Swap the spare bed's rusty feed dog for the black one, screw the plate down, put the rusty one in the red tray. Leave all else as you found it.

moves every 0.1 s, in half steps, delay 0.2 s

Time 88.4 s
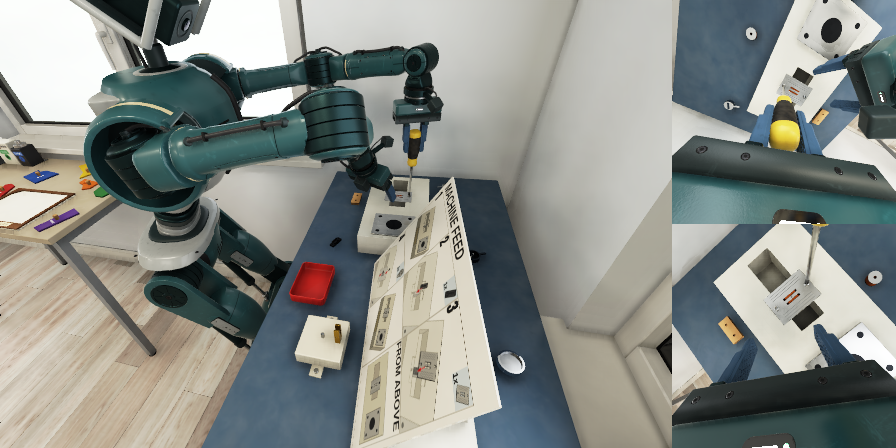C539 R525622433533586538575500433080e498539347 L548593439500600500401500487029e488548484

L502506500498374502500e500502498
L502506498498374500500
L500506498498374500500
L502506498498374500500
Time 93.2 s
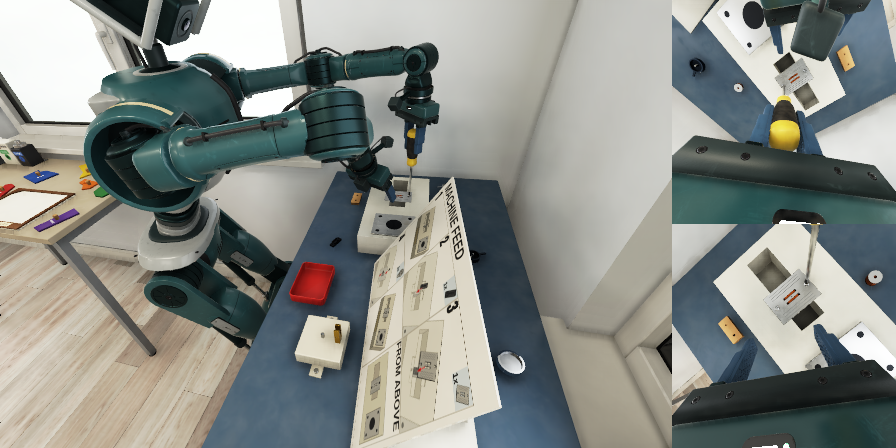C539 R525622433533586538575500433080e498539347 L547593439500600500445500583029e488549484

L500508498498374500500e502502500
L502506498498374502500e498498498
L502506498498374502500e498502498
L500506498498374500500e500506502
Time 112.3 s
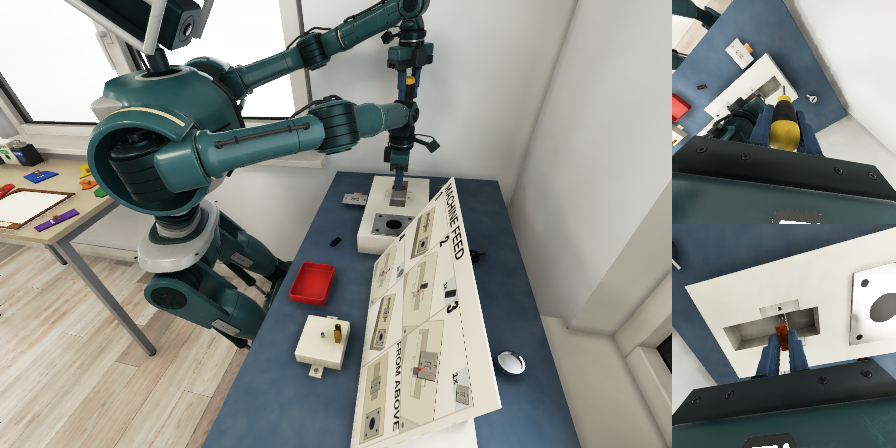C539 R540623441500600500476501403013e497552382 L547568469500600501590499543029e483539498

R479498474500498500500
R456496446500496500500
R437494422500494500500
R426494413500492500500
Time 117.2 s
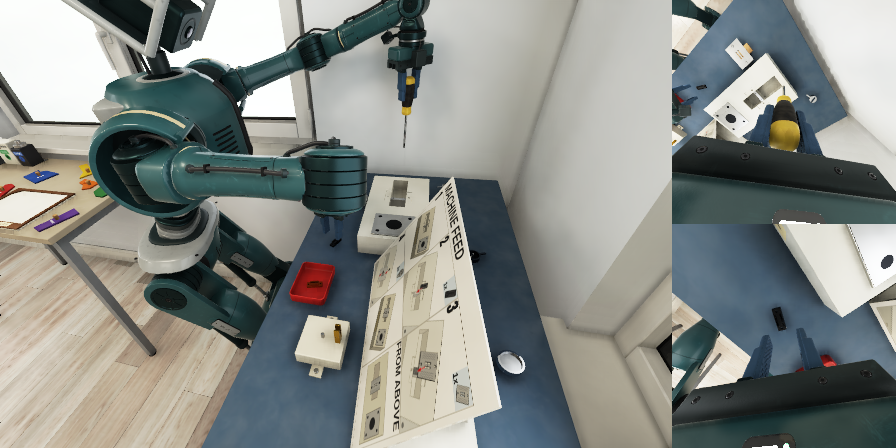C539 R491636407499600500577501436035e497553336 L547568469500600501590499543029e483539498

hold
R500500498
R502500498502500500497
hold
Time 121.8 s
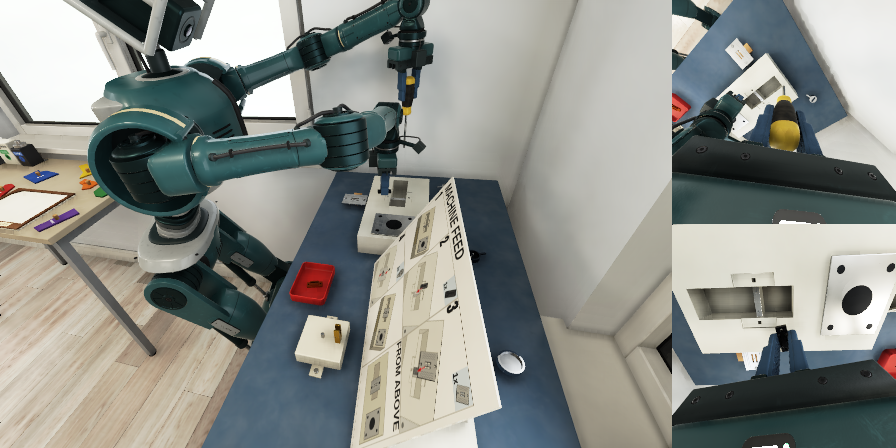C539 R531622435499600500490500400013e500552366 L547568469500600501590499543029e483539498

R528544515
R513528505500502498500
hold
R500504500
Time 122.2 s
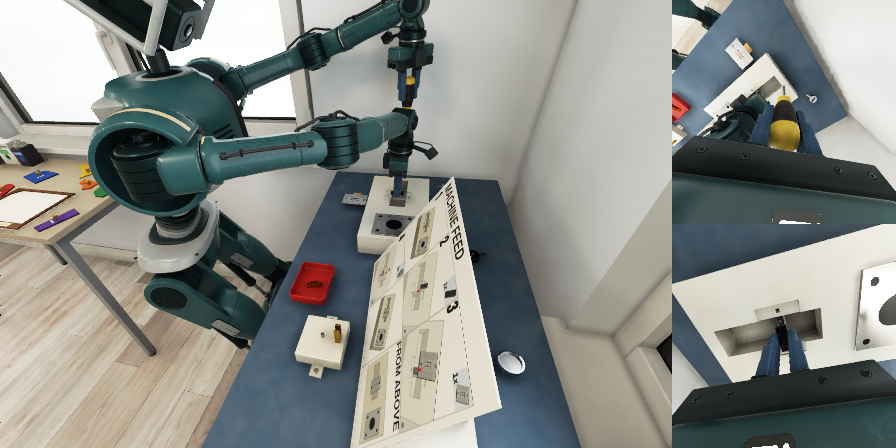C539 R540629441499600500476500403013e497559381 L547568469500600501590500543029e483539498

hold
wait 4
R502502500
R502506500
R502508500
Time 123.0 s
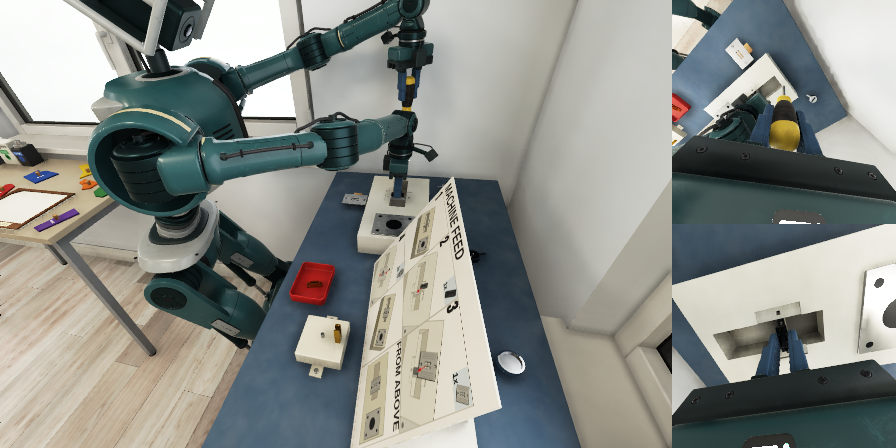C539 R540630441500600500475500403013e497560381 L547568469500600501590499543029e483539498

R502506500
hold
hold
hold
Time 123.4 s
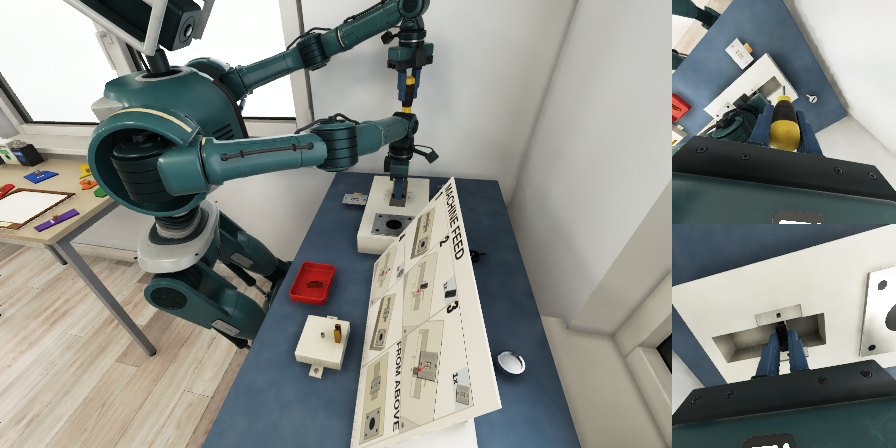C539 R541631441500600500475500403013e497561382 L547568469500600501590499543029e483539498

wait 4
R500504500
R502508500
R500512500
R500510500
R500506500
hold
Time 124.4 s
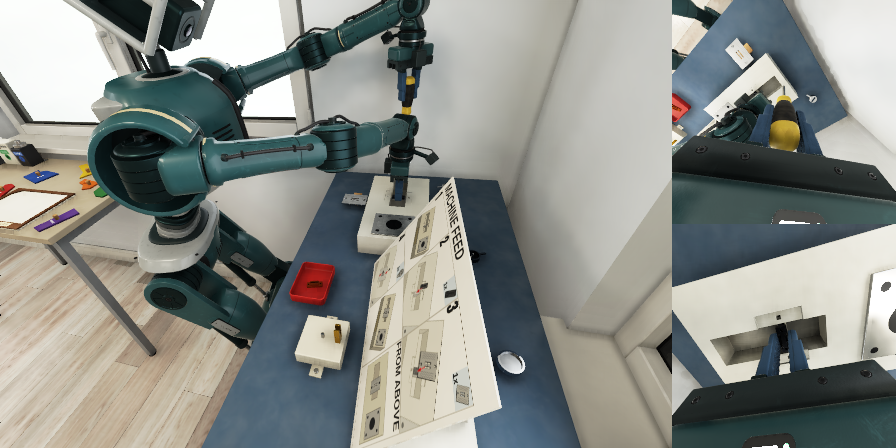C539 R541632441500600500475500403013e497562382 L547568469500600501590499543029e483539498

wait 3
R500504500500500500514
R500504500500500500513
hold
hold
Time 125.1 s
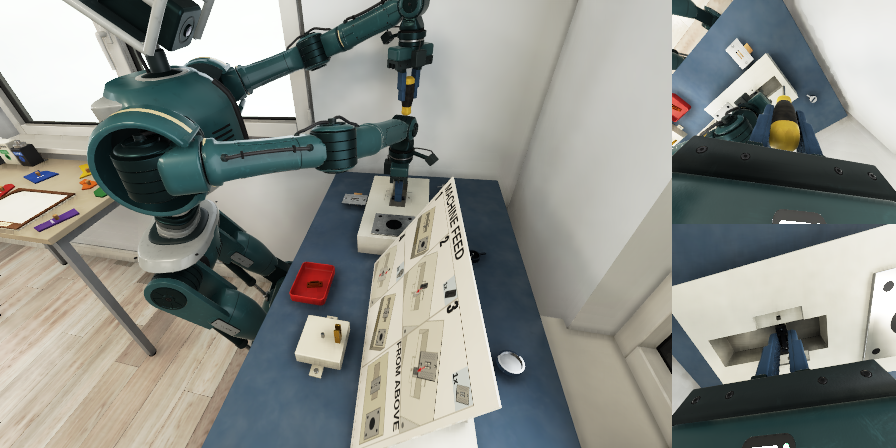C539 R541633441500600500475500403013e496562382 L547568469500600501590499543029e483539498

R500490500
R500476500
R492464505500500500505
R475462513
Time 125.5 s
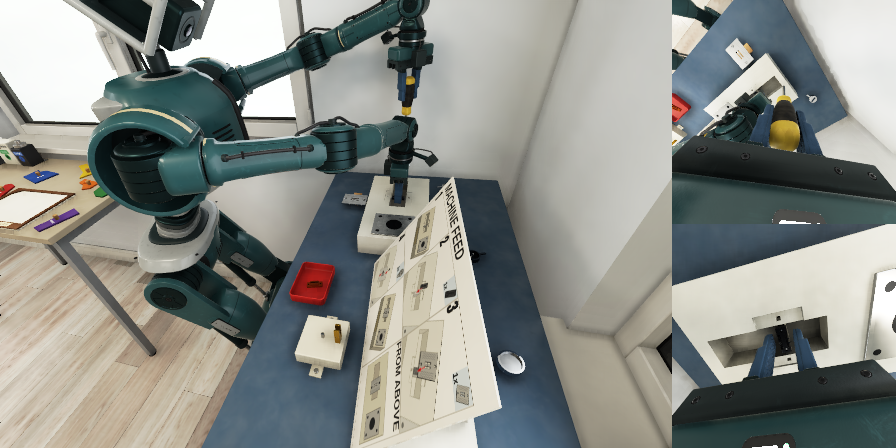C539 R541633441500600500476500403026e496562382 L547568469500600501590499543029e483539498

R454470523500500500514
R435484533e501474494
R422496541500500500514
R418502543
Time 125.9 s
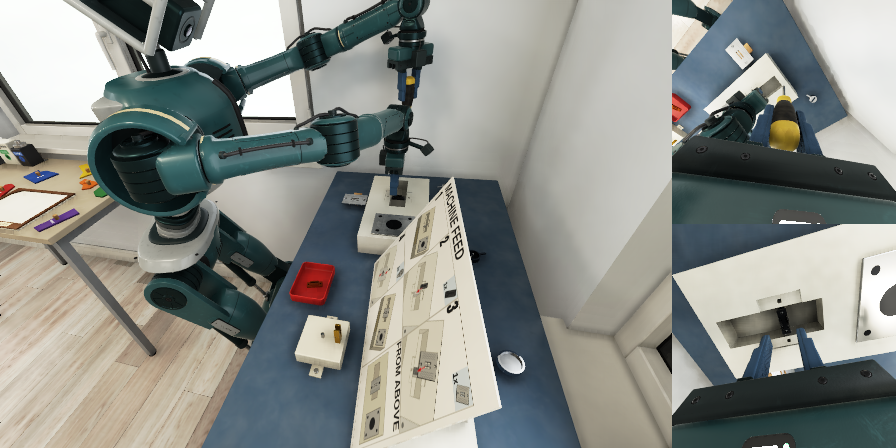C539 R536626444500600500475500403040e497557380 L547568469500600501590499543029e483539498

R420502543500500500514
R422504543
R431518536500500502505
R450542525
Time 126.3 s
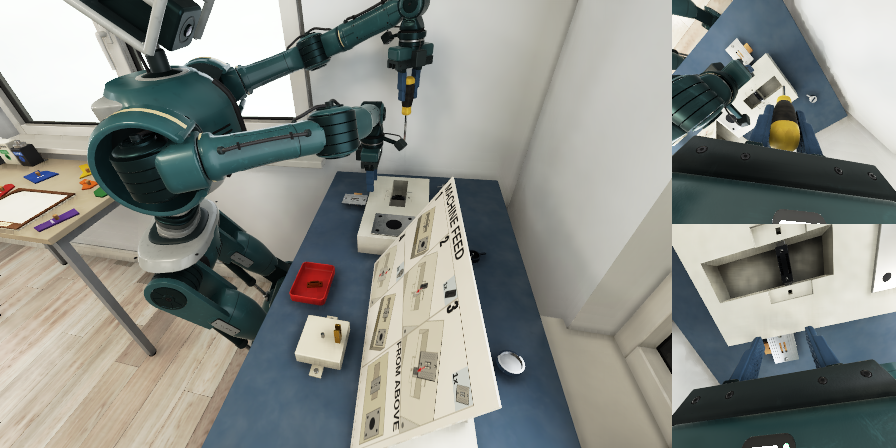C539 R520625452501600500475500403062e497554383 L547568469500600501590499543029e483539498

R471556515
R487554507
R494542505
R498532500
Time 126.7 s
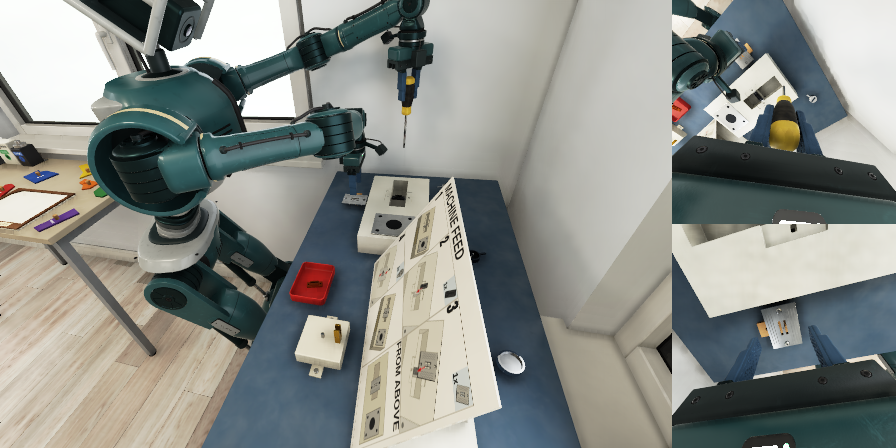C539 R509633458500600500475500403067e495558387 L547568469500600501590499543029e483539498

R500520500
hold
hold
hold
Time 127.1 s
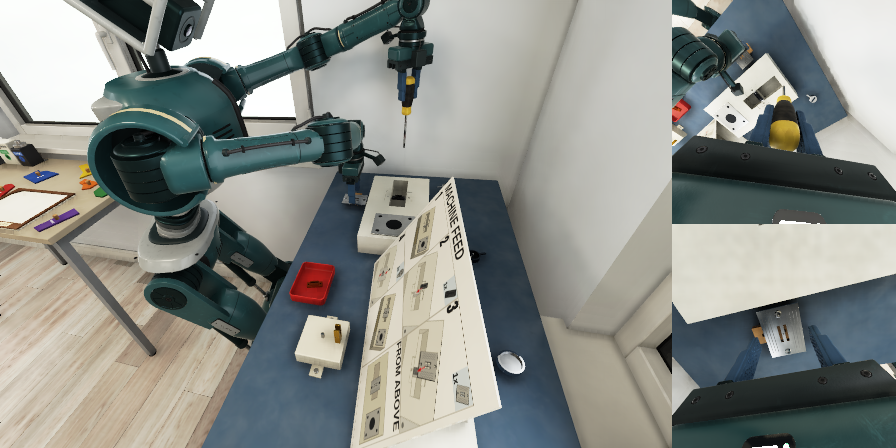C539 R508640458500600500475500403067e494562388 L547568469500600501590499543029e483539498

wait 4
R500508500500500500503
R500516502500498500497
R498518502
R498514500
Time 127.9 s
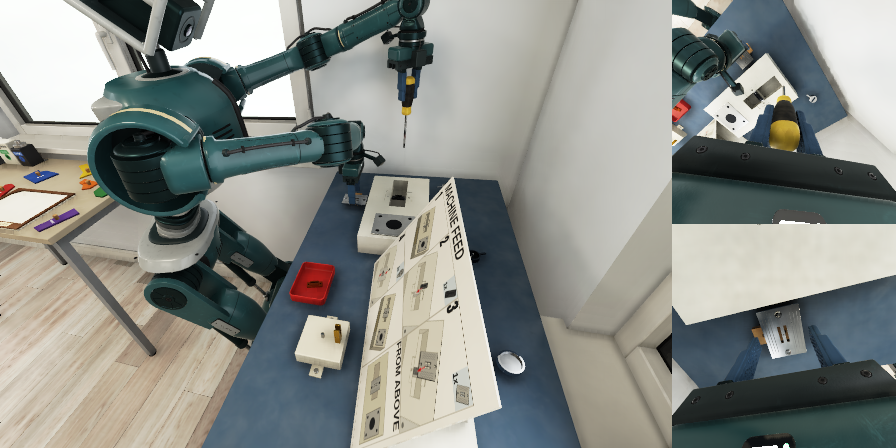C539 R508640458500600500475500403067e494562388 L547568469500600501590499543029e483539498

R500510500
R500504500
hold
R500502500500500500460
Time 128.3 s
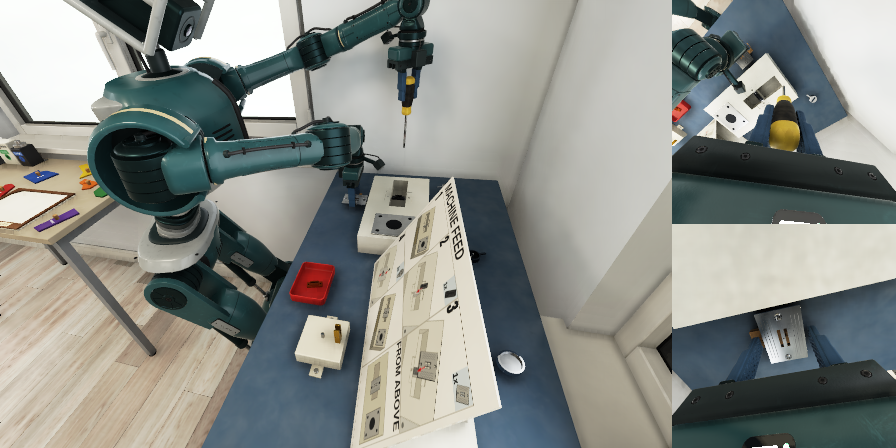C539 R508643459500600500476500403064e494564389 L547568469500600501590499543029e483539498

R500502500500500500460
R500502500500500500460
R500502498500500500490
R500502498500500500490
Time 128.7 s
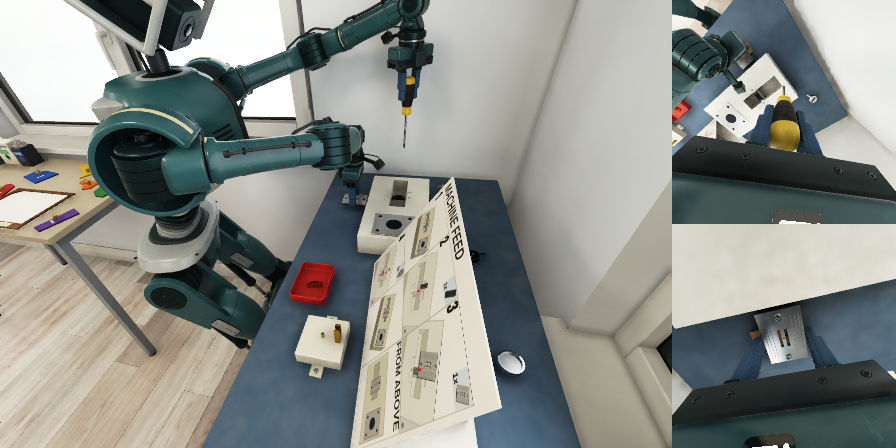C539 R508643459500600501476501403056e494564389 L547568469500600501590499543029e483539498

R500496498500500500490
R500488498
R500478500
R500472500
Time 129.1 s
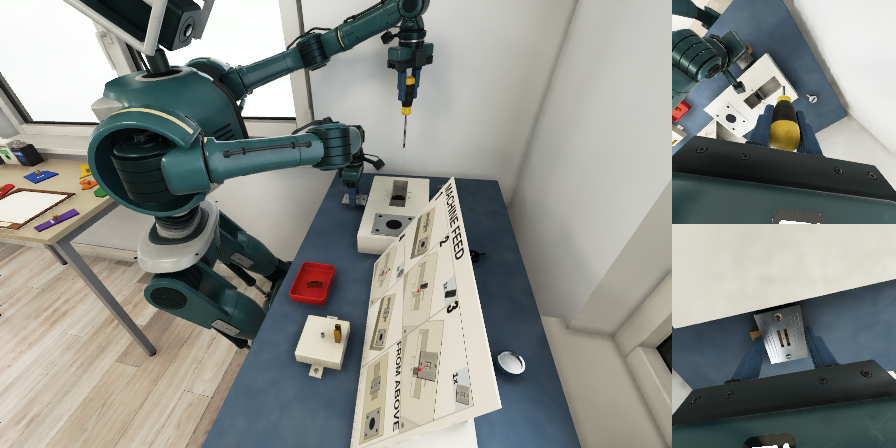C539 R508643459500600501476501403055e494564389 L547568469500600501590499543029e483539498

R500464500
R500462500
R500474500
hold
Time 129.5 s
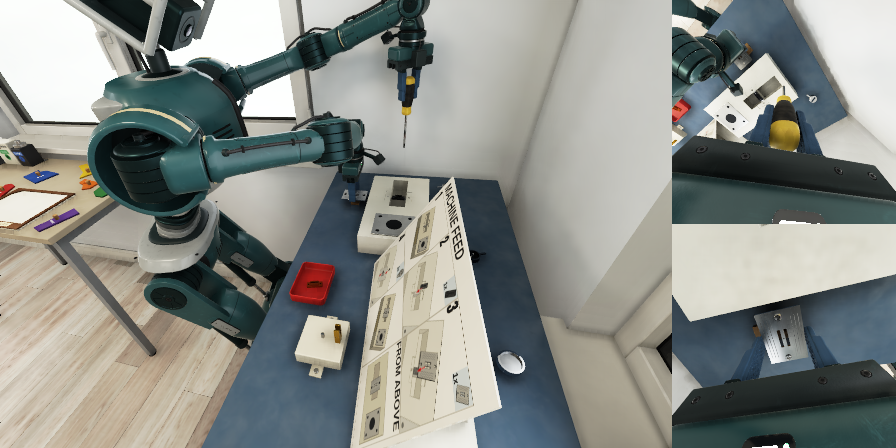C539 R508638458500600501476501403055e495560388 L547568469500600501590500543029e483539498

hold
hold
R498482500
R502464498
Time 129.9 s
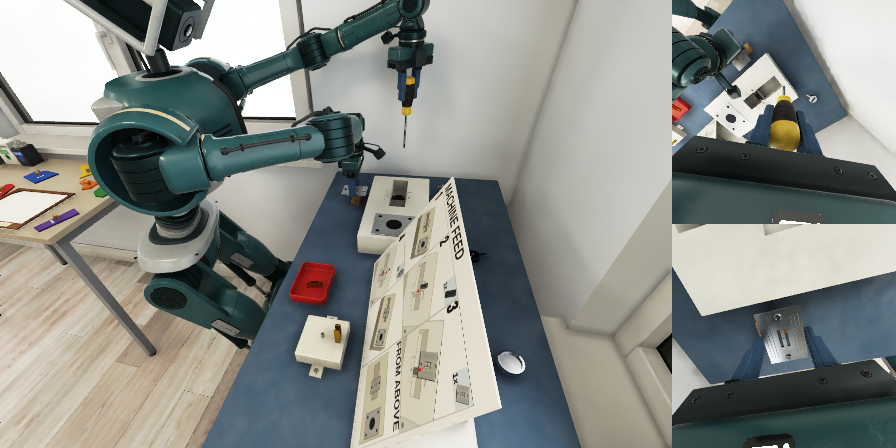C539 R508634458500600501476501403055e495559387 L547568469500600501590499543029e483539498

R515454492
R530458483
R551474472
R567490465
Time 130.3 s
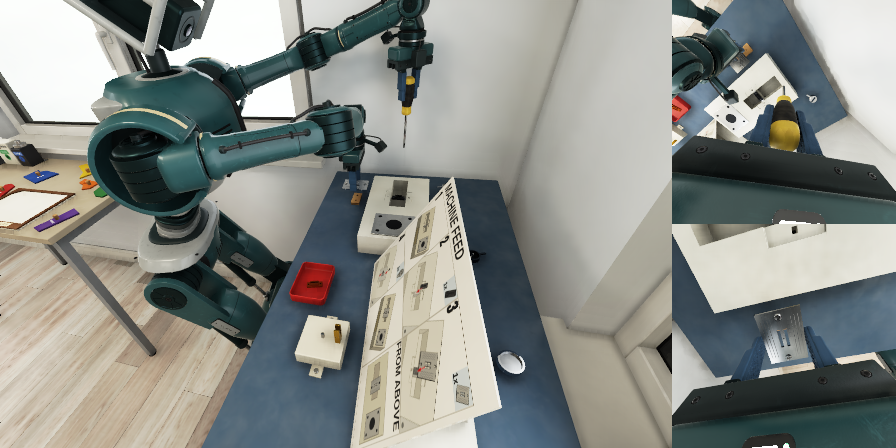C539 R510628457500600501477501403055e496555386 L547568469500600501590499543029e483539498

R576500460498502500500
R576502460
R578500459
R574502460
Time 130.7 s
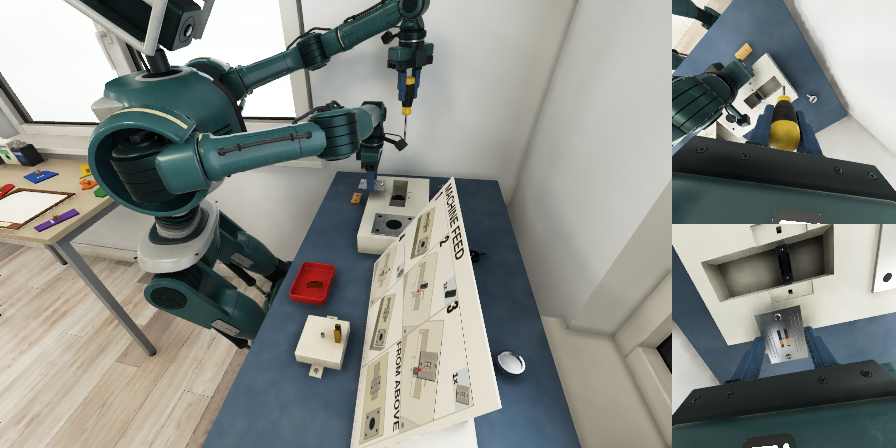C539 R524625450500600500476500403055e497555382 L547568469500600501590499543029e483539498

R563506467
R546510475
R527510487
R513510495
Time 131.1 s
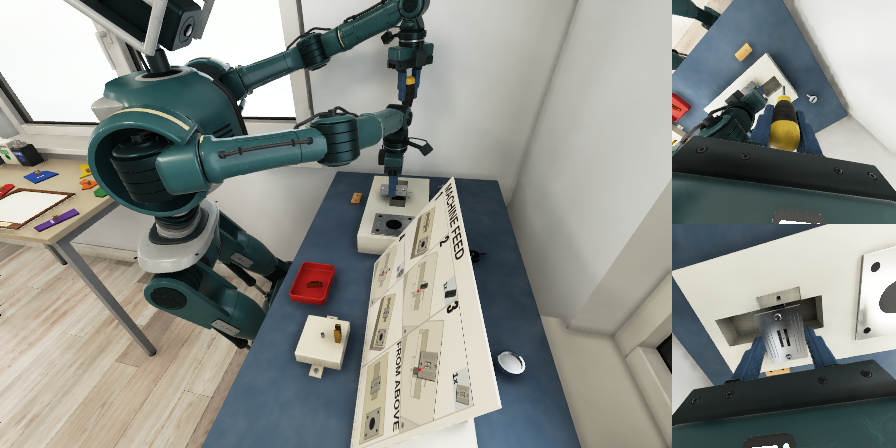C539 R538626443500600500476500403055e497557380 L547568469500600501590499543029e483539498

hold
hold
R500500500
R500500500
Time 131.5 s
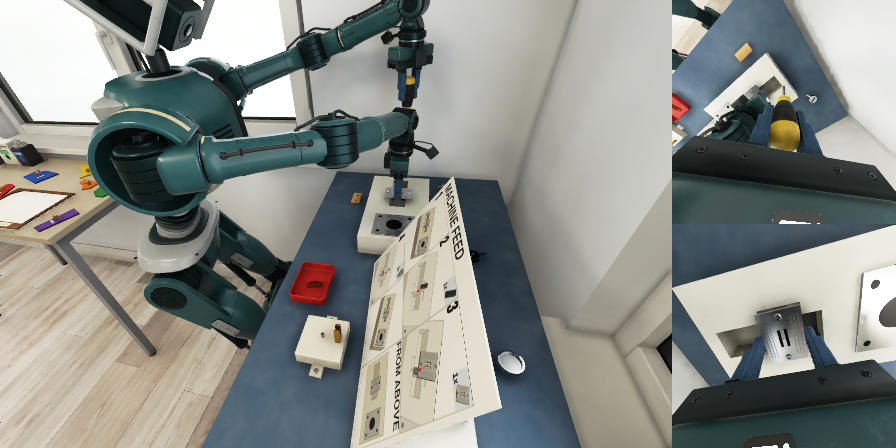C539 R540628441500600500476500403055e497559382 L547568469500600501590499543029e483539498

hold
hold
hold
R500502500
R498504498
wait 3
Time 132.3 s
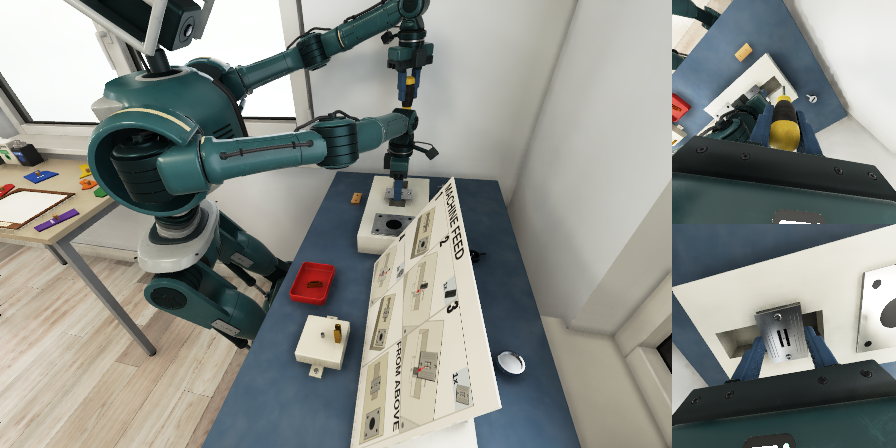C539 R540629441500600500476500403055e497559381 L547568469500600501590499543029e483539498

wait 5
R502498500
hold
hold
hold
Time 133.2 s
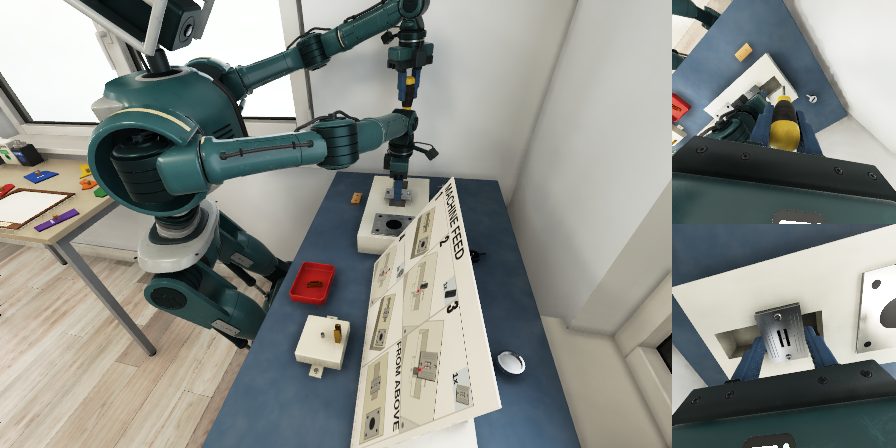C539 R540629441500600500476500403055e497559381 L547568469500600501590499543029e483539498

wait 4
R500502500
R500504500
R500506500
R500504500
hold
hold
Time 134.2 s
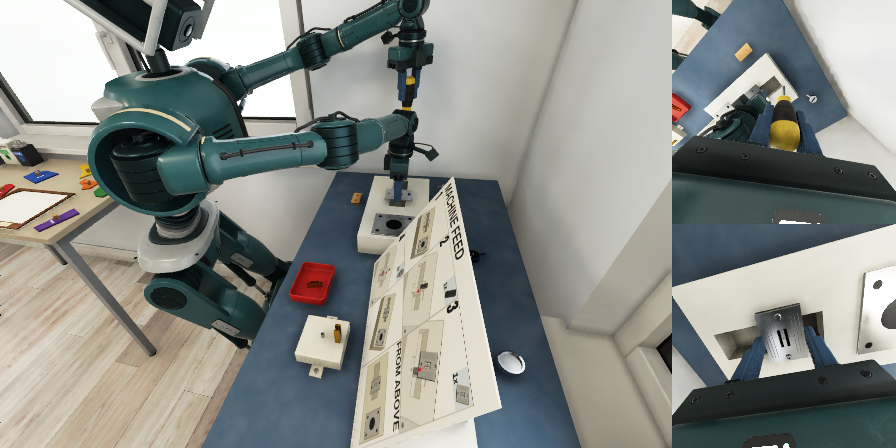C539 R540629441500600500476500403055e497560382 L547568469500600501590499543029e483539498

hold
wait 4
R500502500
R500504500
R500506500
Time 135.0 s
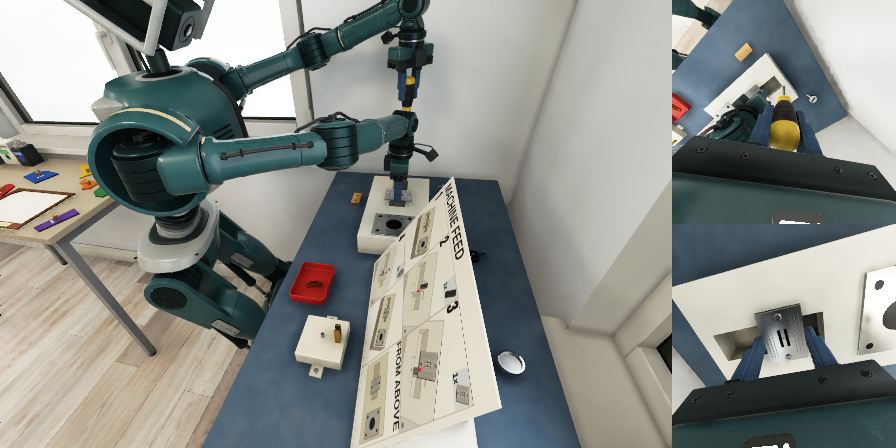C539 R540630441500600500476500403055e497560382 L547568469500600501590499543029e483539498

R500504500
hold
hold
hold
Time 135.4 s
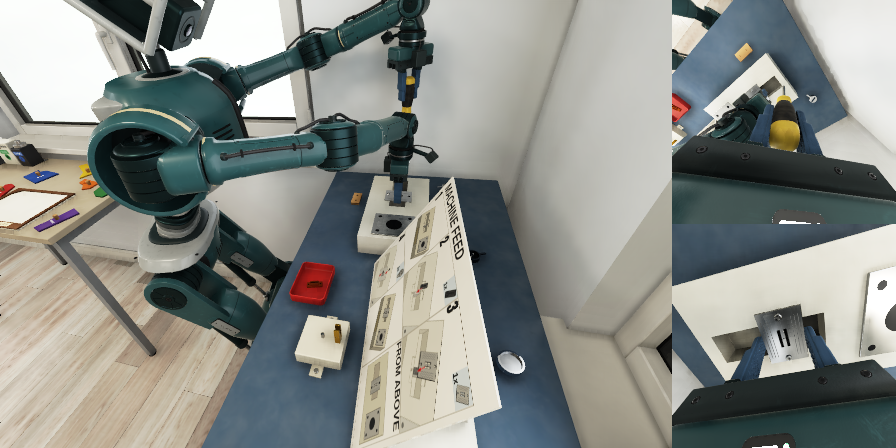C539 R540631441500600500476500403055e497560382 L547568469500600501590499543029e483539498

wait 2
R500502500
R500504500
hold
R500504500500500500514
R500504500500500500511
R500502500
hold
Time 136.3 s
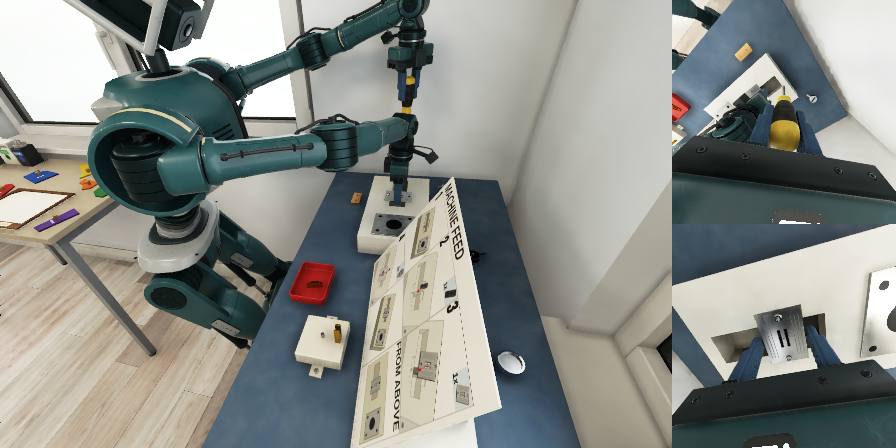C539 R540631441500600500476500403065e497561382 L547568469500600501590499543029e483539498

R500498500
R500488500
R498476500500498498500
R493468495501488492500
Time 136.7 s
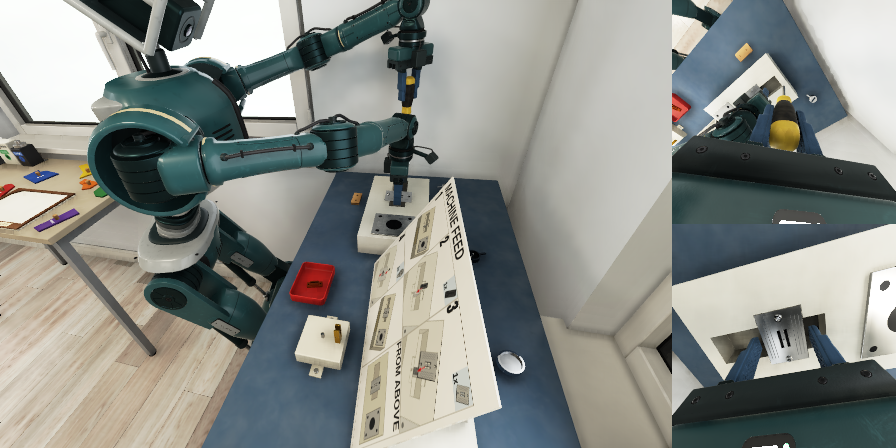C539 R540631441500600500476500403066e497561382 L547568469500600501590499543029e483539498

R489468491500474486504
R484474486500462482500
R480482486500456480500 L500500496
R478488484502454478500e506462447 L500510480
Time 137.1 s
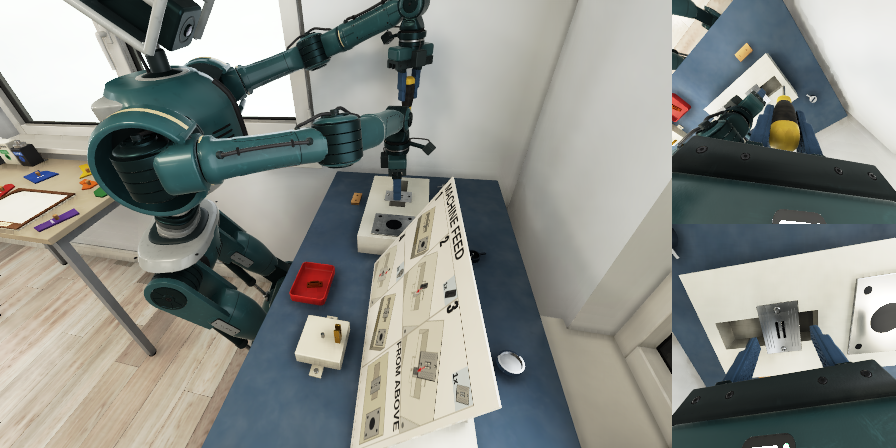C539 R539625440507600501488502401070e498556377 L547568469500600501590500543029e483539498

R478490484502452478504e505468449 L502520460
R478492484504452477500e502476447 L502528443
R480494486506454479500e500482446 L503530435
R478500486508454479500 L501534432
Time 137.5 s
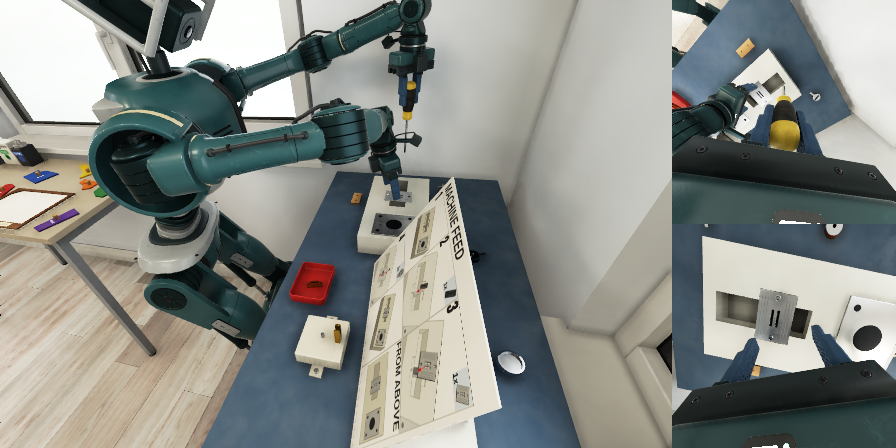C539 R534622437522597507522502402074e500549366 L547571464500600501590500543029e484540496

R479500488510452481504 L503532431
R475502489512452481500 L503536431
R475504489512454483500 L501536436
R477506490510462485500 L501534450
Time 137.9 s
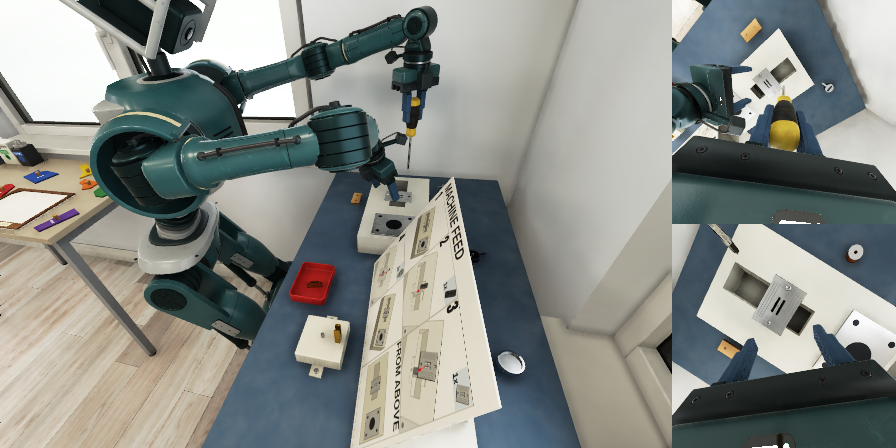C539 R530622435531592522554502416078e500546354 L548578450500600501590500543029e486544488

R483504494509470487500 L501532468
R491502495505482493500 L500532484498500500500
R498500498502494498505 L499532494
R500500500 L500526500e501508508
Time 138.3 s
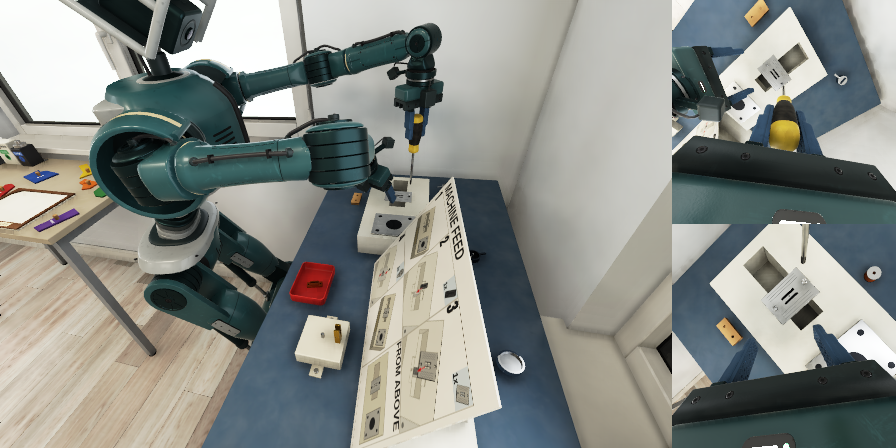C539 R525623433534587537574500432078e499547344 L548585440500600501590499543029e488547482

L500518500
R500500500500500500497 L500510498
hold
R500500500
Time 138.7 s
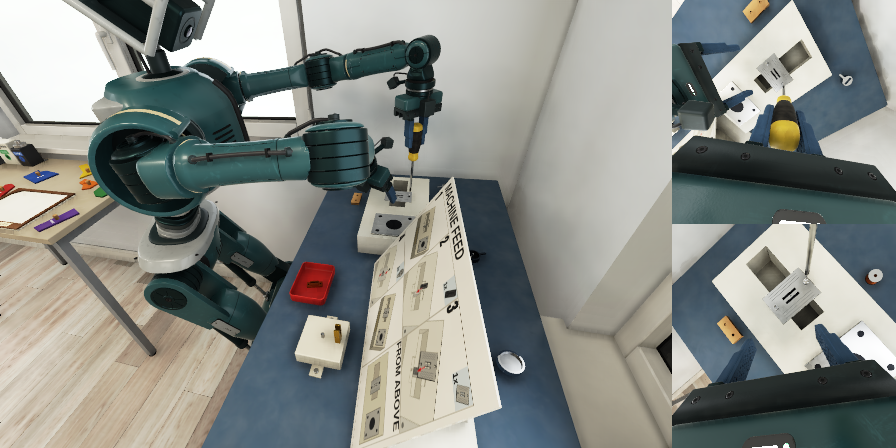C539 R525623433533586538574500433083e499547343 L548590440500600500590500543029e488550483

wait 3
L498512500
L496522500500508500500
L498520500500548500500
L502508500500594500500
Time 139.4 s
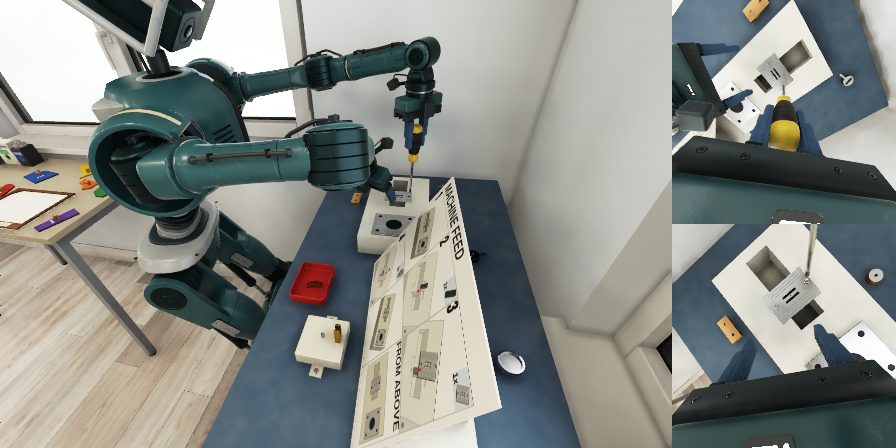C539 R525623433533586538574500433080e499547343 L548591440500600500590500543029e488550483

L502504500500618500500
L502504500500624500500e500494500
L500504500500626500500
L500504500500626500500
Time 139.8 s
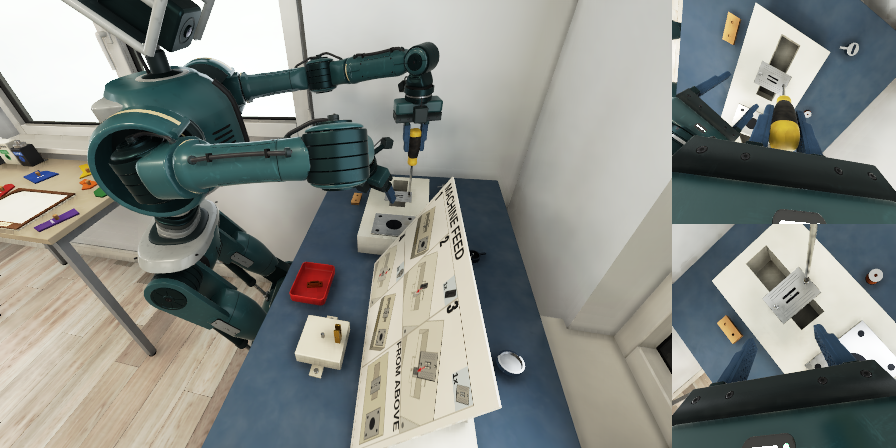C539 R525623433533586538574500433080e499547343 L547593440500600500599500490029e488552483

L500504498500624500500
L500504498500624500500
L500504498500624500500e500494500
L498504498500626500500
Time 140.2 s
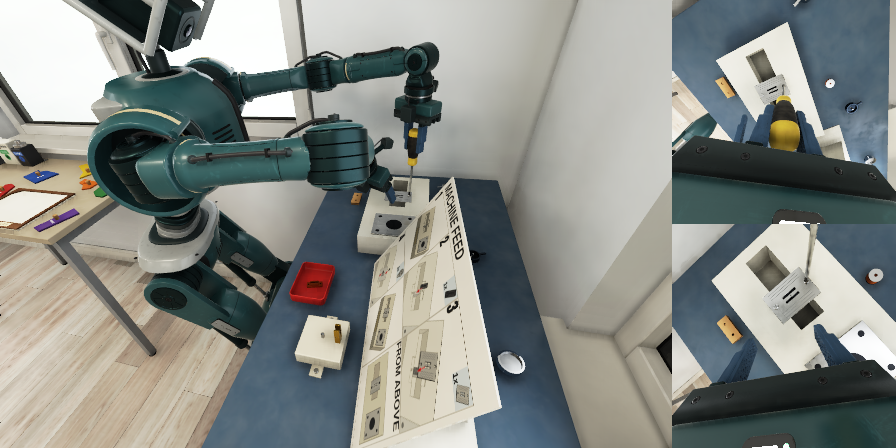C539 R525623433533586538574500433080e499547343 L548593440501600500555500416029e488551483

L498504500500626500500
L498504500500624502500
L498506500500624502500
L498506500500624502500e498498500
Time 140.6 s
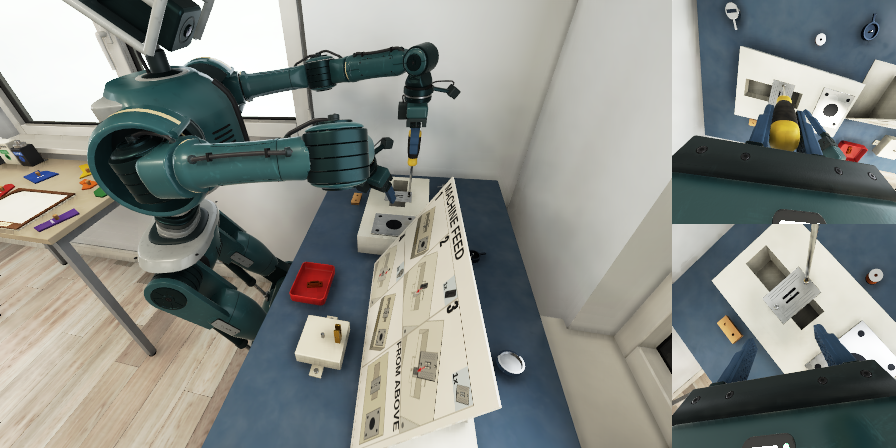C539 R525623433533586538574500433080e499547343 L548593439501600500469500405029e488551484

L498506500500624502500e500496500
L498506502500624502500
L498506502500626502500
L498506502500626502500
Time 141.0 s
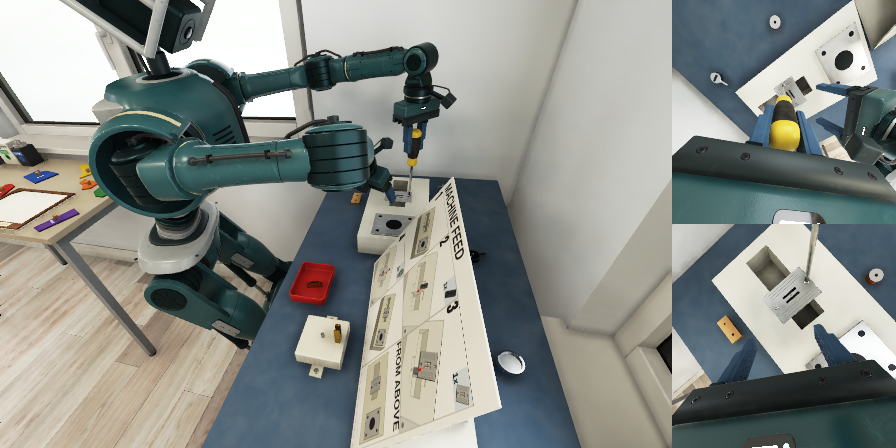C539 R525623433533586538574500433080e499547343 L548593439500600499407500463029e488550484

L498506502502624502500
L498506502502624500500e498496502
L498504504500624500500
L500504504500616502500
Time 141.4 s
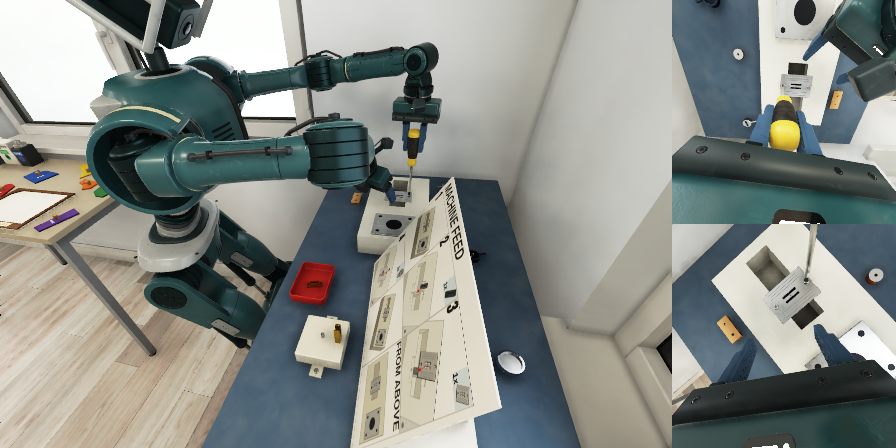C539 R525623433533586538574500433080e499547343 L547593439500600499413500550029e488551484

L500494502502574502500
L500486500502522502500
L498484502502456500500
L498492500500406500500e500494500
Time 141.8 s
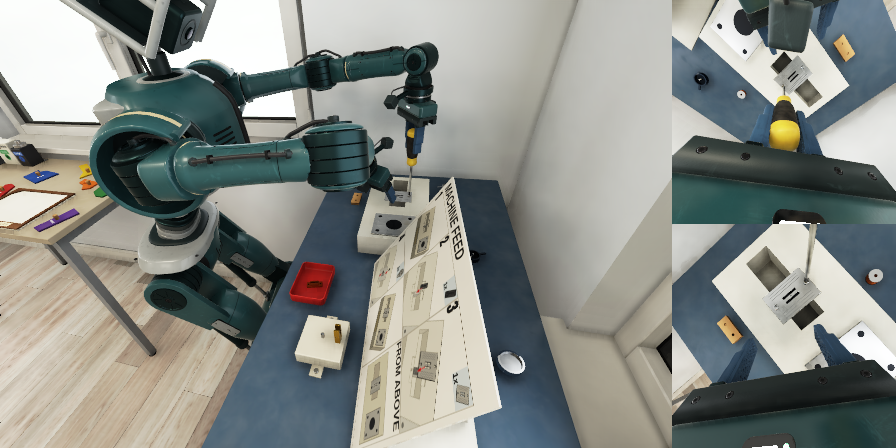C539 R525623433533586538574500433080e499547343 L547593439500600499471500596029e488550484

L500500500500382500500e500496500
L500500498500376500500e502498498
L500498496500376500500e500500498
L500500498500376500500e500500498
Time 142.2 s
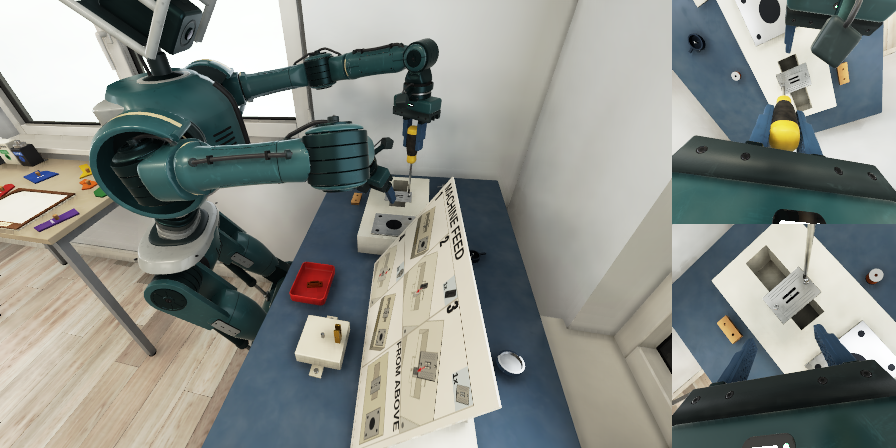C539 R525623433533586538574500433080e499548343 L547591440500600500427500568029e488549484

L502500500500376500500e500502498
L502498498500376500500e502500496
L500498498500376500500e500500498
L500502500500376500500e500502500
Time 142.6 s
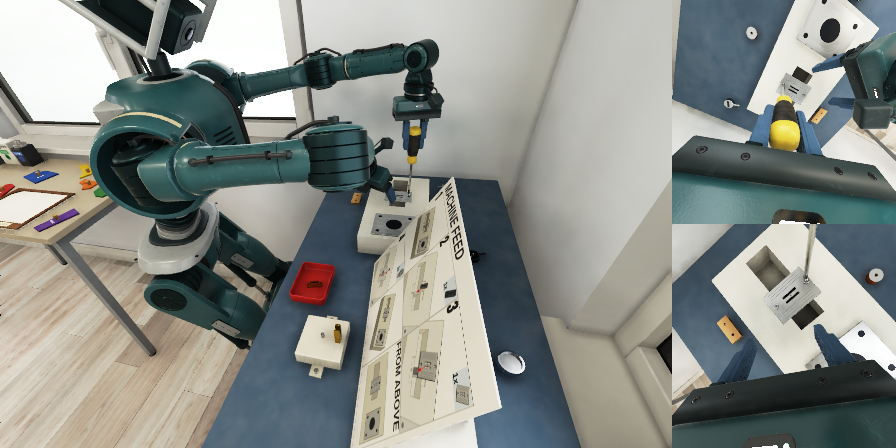C539 R525623433533586538574500433080e499547343 L548591439500600500401500486029e488549484

L502500500500374500500
L502498500500376500500
L502500500500376500500
L502500500498376500500e500498502
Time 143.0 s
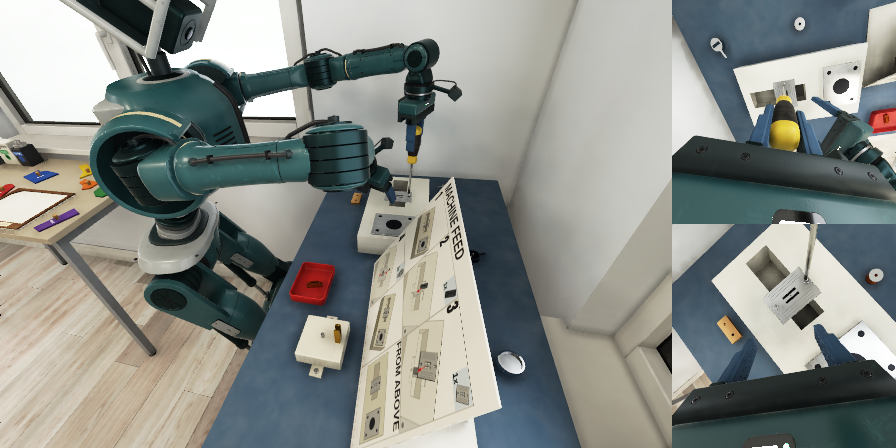C539 R525623433533586538574500433080e499547343 L548591439500600500448500414029e488549483

L500500502498374500500e500496504
L500500502500374500500e498498504
L500500502500376500500e502502500
L500498500500376500500
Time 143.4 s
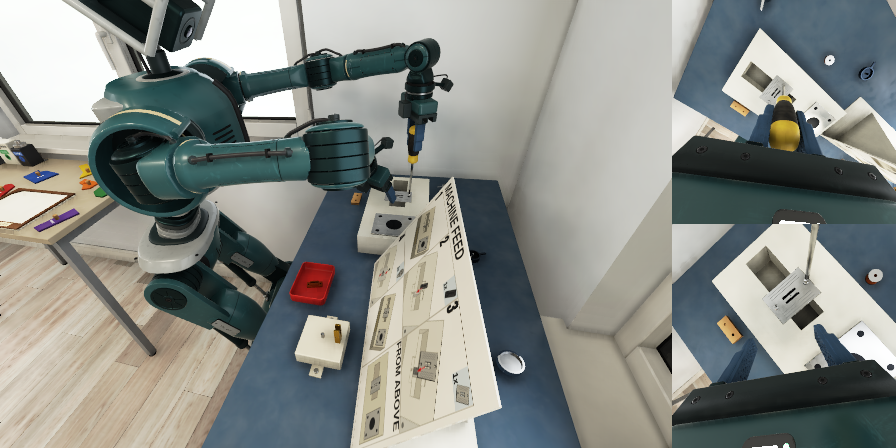C539 R525623433533586538574500433080e499547343 L548591440500600500534499406029e488549483

L498500502500376500500
L500500502500376500500e498500502
L500498502500376500500e498496502
L500498500500384500500
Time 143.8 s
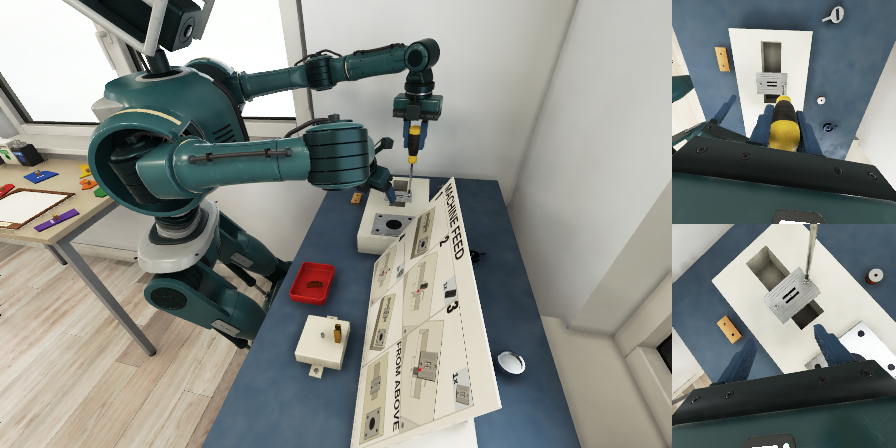C539 R525623433533586538574500433080e499547343 L547591440500600500594500467029e488550483

L498498500500424500500
L498502500500470500500
hold
hold
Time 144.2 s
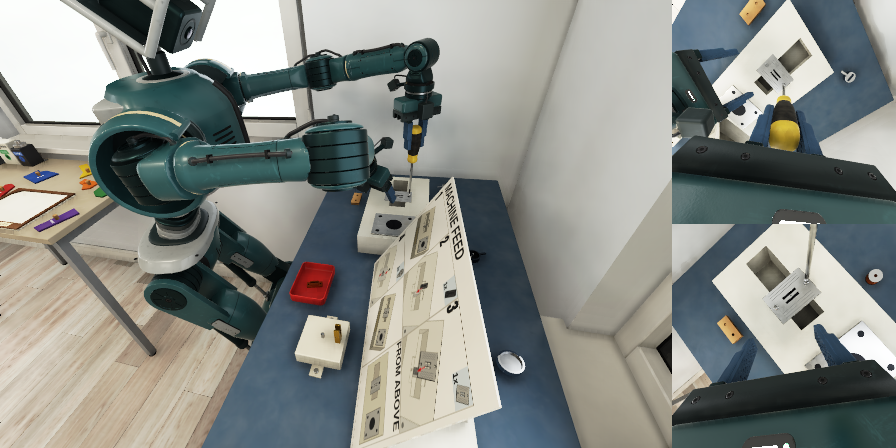C539 R525623433533586538574500433080e499547343 L547591440500600500591500541029e488550483

L500510502
L502520502500508500500
L502516502500548500500
L502506500502594500500
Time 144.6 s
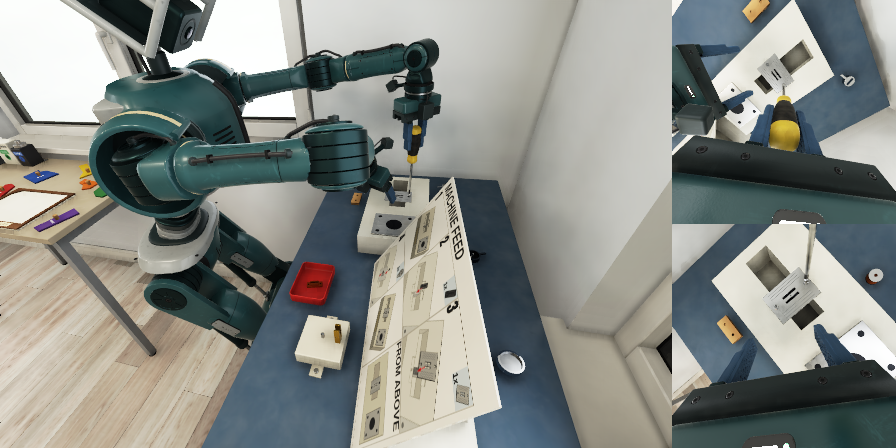C539 R525623433533586538574500433080e499547343 L547592440500600500590500543029e488551484

L502506500502620500500e498498500
L502506500500624500500e500496500
L502506500500626500500e500498500
L502508500500626500500
